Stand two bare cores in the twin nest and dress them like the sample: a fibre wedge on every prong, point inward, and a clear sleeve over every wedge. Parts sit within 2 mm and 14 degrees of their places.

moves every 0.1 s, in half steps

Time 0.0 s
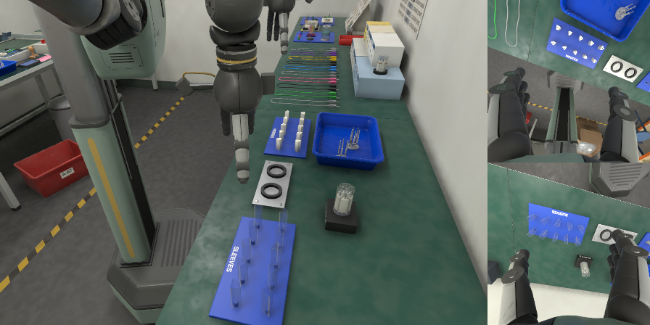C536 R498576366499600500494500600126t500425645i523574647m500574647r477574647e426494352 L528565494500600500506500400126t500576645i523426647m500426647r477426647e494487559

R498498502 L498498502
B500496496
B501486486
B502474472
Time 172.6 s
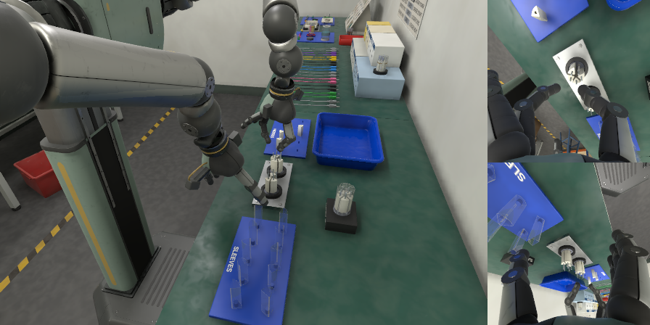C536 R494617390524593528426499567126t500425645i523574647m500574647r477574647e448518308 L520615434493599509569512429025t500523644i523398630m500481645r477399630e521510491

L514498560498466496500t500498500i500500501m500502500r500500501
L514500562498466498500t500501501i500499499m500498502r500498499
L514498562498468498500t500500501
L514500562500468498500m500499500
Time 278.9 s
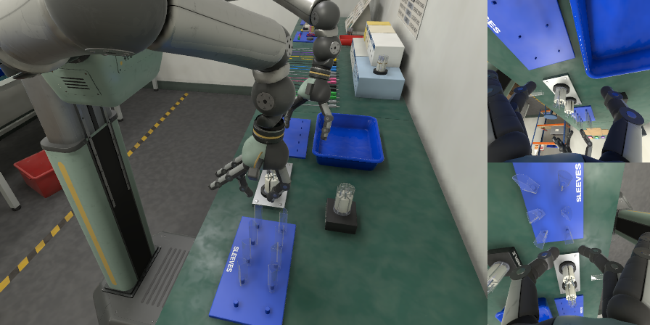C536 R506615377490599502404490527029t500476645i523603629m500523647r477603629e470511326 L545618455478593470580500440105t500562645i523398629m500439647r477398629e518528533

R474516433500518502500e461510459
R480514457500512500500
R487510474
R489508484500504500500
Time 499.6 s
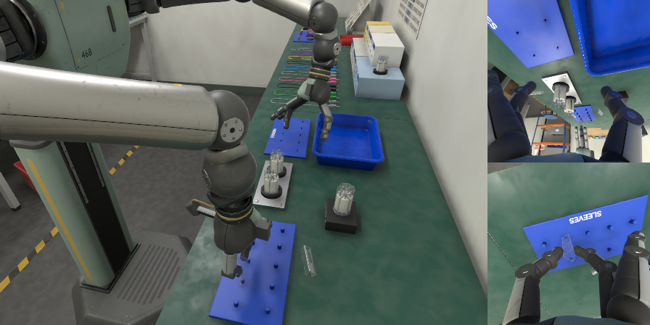C536 R497625342503599510539490592014t500483645i523594636m500515647r477596635e427527315 L544617453478593470580500440105t500562645i523398629m500439647r477398629e499527514

R498486502
R500486502
R500486502
R498486502
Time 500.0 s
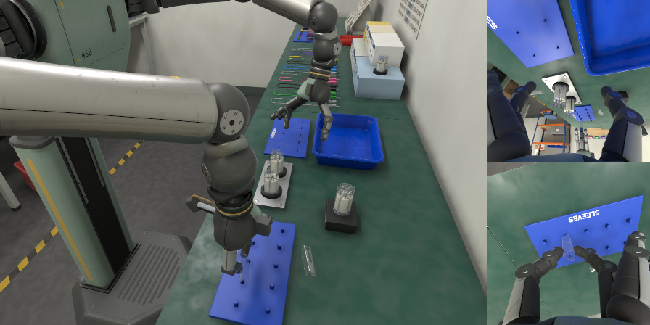C536 R497622342503599510539490592014t500483645i523594636m500515647r477596635e427526315 L544617453478593470580500440105t500562645i523398629m500439647r477398629e499527514

R496486502
R496484502
R498480502
R500478502
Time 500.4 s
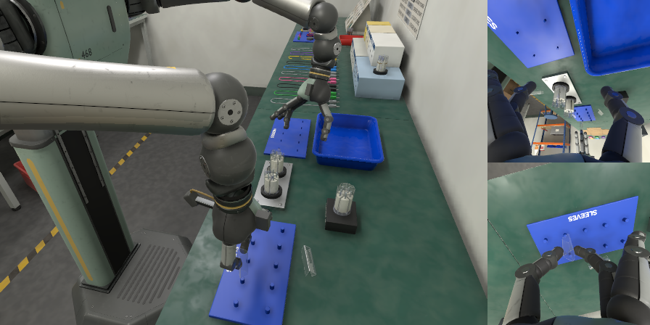C536 R497620342503599510539490592014t500483645i523594636m500515647r477596635e426525315 L544617453478593470580500440105t500562645i523398629m500439647r477398629e499527514

R500474502
R498468502
R498464502e502480504
R498466504e504472506
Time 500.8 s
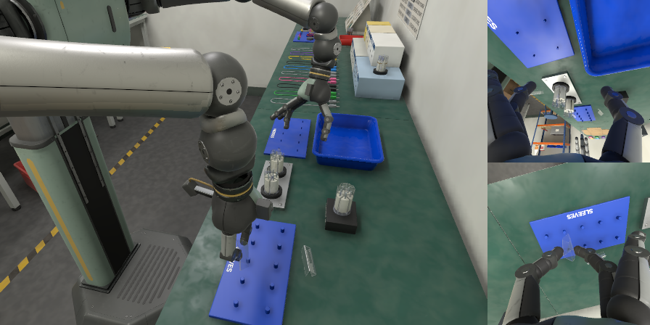C536 R497614343503599510539489592014t500483645i523594636m500515647r477596635e426521315 L544617453478593470580500440105t500562645i523398629m500439647r477398629e499527514

R500466506500502500500e506468508
R502468512500504500500
R505470522500508500500
R507476532498514500500
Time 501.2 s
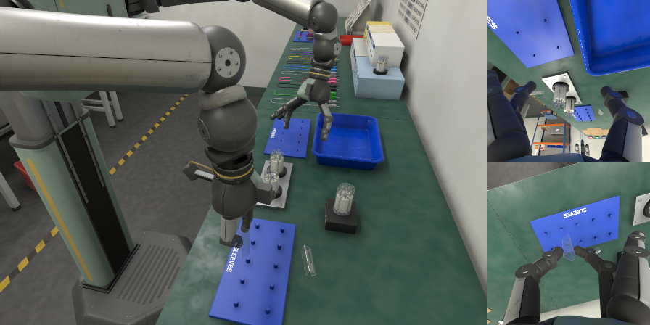C536 R498606345504599510542489590014t500483645i523594636m500515647r477596635e426516316 L544617453478593470580500440105t500562645i523398629m500439647r477398629e499527513

R511480542496518500500e527480523
R516488549496522500500e535474529
R516492551496526500500
R518496553498528500500
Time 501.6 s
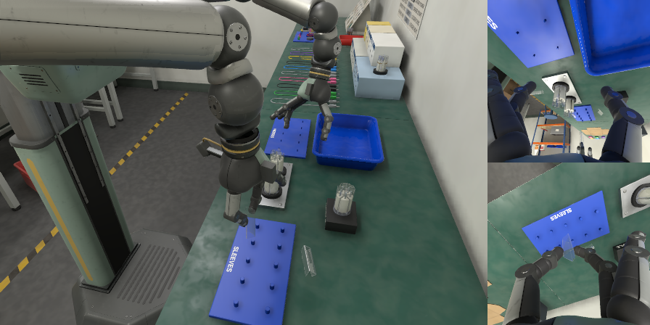C536 R501604353505600507554492584014t500483645i523594636m500515647r477596635e432512320 L544617453478593470580500440105t500562645i523398629m500439647r477398629e499527514

R516500553498528500500
R516498549496526500500e541496535
R514500548496526500500e539486539
R516498551496526500500e539482541
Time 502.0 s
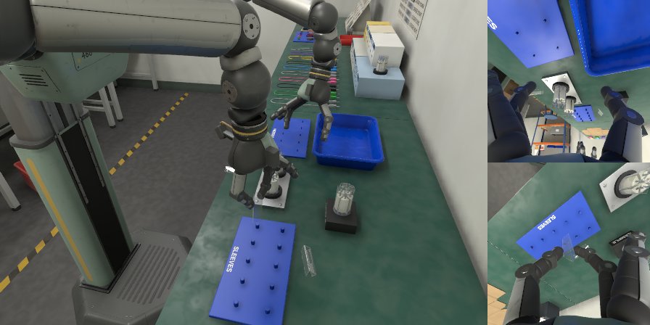C536 R505604365505600503572494569014t500483645i523594636m500515647r477596635e440511327 L544618453478593470580500440105t500562645i523398629m500439647r477398629e499527514

R516496553496526500500
R516498555496526498500e542496545
R516500553498526498500e540492549
R516498553498526500500e538484555
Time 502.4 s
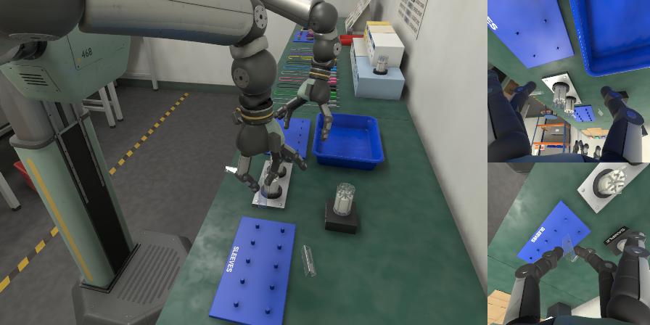C536 R509604377506600499584496554014t500483645i523594636m500515647r477596635e448508336 L544618453478593470580500440105t500562645i523398629m500439647r477398629e499527514

R516496553496528500500
R516498555496528500500
R516498555498526500500e536496559
R516498555496526500500e534486567
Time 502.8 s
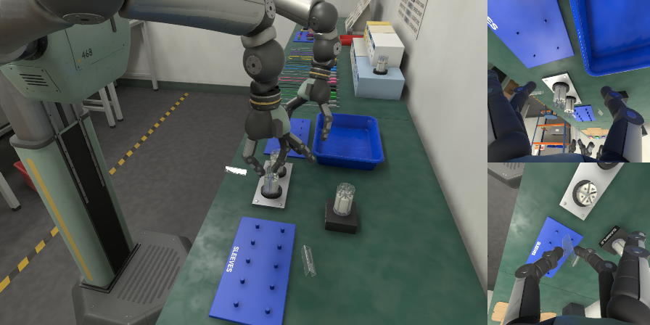C536 R513604389504600495594497535014t500483645i523594636m500515647r477596635e456507348 L544617453478593470580500440105t500562645i523398629m500439647r477398629e499527514

R516496551496526498500
R512500552496526498500
R512500552496526500500e528510561
R514500550498526500500e524500569
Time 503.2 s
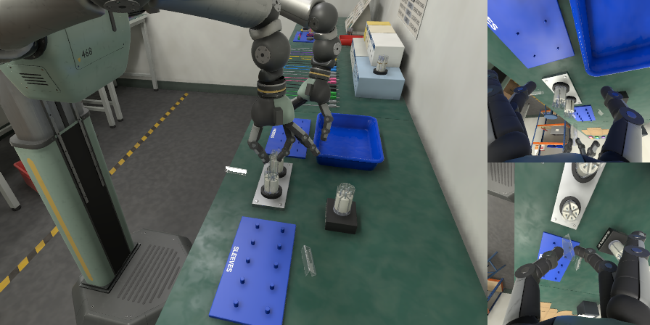C536 R516604400503600491599498516014t500483645i523594636m500515647r477596635e462507361 L544618453478593470580500440105t500562645i523398629m500439647r477398629e499527514

R516502547498524500500e520496569
R513500540498520498500
R509498530498516498500
R505500522498512500500
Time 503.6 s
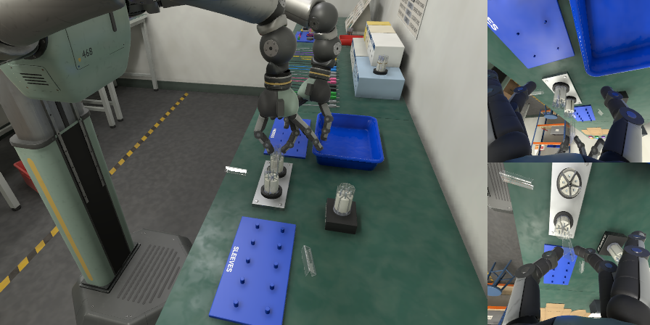C536 R519604409502599489600498500014t500483645i523594636m500515647r477596635e465506373 L544618453478593470580500440105t500562645i523398629m500439647r477398629e499527514

R505502518498508500500
R502504514
R502502508500502500500
hold
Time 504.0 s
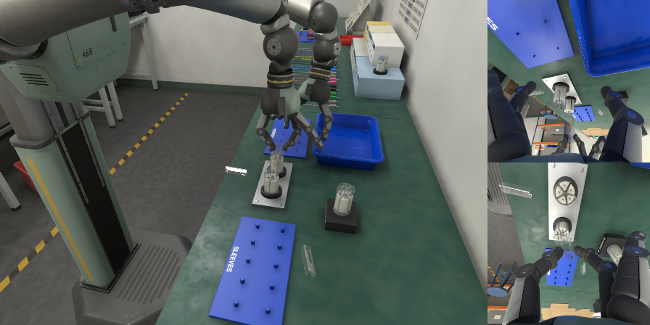C536 R521605412501599488600498496014t500483645i523594636m500515647r477596635e466508377 L544618453478593470580500440105t500562645i523398629m500439647r477398629e499527514

hold
hold
hold
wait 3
R496500496
